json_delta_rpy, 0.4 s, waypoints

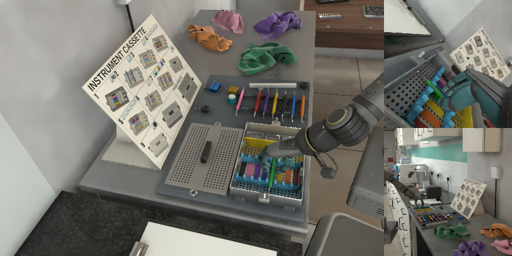R 351 291 38, 15 -3 -99, 96 24 14, 15, tips 13 26 104, 18 53 106, 4 53 105. Base. Camera 189 779 642, 48 -57 -67, -82 -56 -11

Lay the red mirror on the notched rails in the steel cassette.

{"arm": {"position": {"x": -1.4, "y": 0.8, "z": 8.2}, "thumb": {"thumb_x": 0.1, "thumb_y": -0.3, "thumb_z": 0.0}, "index": {"index_x": 0.0, "index_y": 0.4, "index_z": 0.0}}, "base": {"forward": 0.1, "left": 0.0, "turn_left": 0.0}}
